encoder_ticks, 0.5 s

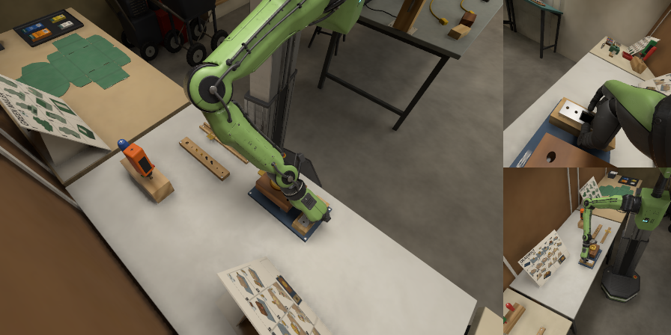R joints -52 62 102 -10 76, 265 -414 46, 5 18 -98, 98 -19 2, 16, tips 16 25 107, 17 67 108, 6 45 64, -10 42 57. Torso joints 877. Base. Camera 263 -790 806, -28 47 -84, 85 52 1
1462,2749,3206,1933,2917,16,16,25,107,17,67,108,6,45,64,-10,42,57,877,0,0,2048

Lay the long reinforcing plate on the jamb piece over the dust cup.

1473,2730,3233,1858,2865,1,17,27,105,18,63,106,6,45,64,-10,42,57,877,0,0,2048
